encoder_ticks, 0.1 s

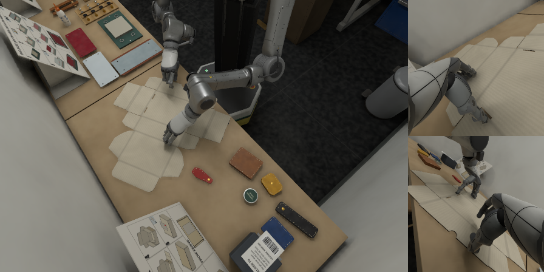R joints 2 19 -48 127 -20 -66 39, 487 -63 840, 34 10 -93, 89 28 36, 28, tips 15 20 122, 17 81 123, 6 47 80, -11 43 71. L joints 32 16 -31 93 27 -69 21, 681 58 818, -4 -16 -99, -91 41 -3, 104, tips 9 10 132, 25 -112 135, 6 -114 135, -11 -113 131. Torso joints 740. Base. Camera 968 371 1654, -34 -22 -91, -44 90 -5
2065,2267,1507,3489,1821,1301,2488,28,15,20,122,17,81,123,6,47,80,-11,43,71,2407,2226,1698,3101,2356,1260,2287,104,9,10,132,25,-112,135,6,-114,135,-11,-113,131,740,0,0,2048

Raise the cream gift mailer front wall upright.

2069,2266,1508,3489,1823,1298,2487,28,15,20,122,17,81,123,6,47,81,-11,43,72,2406,2226,1694,3084,2375,1258,2277,92,10,6,133,25,-112,135,8,-90,137,-11,-113,131,740,0,0,2048
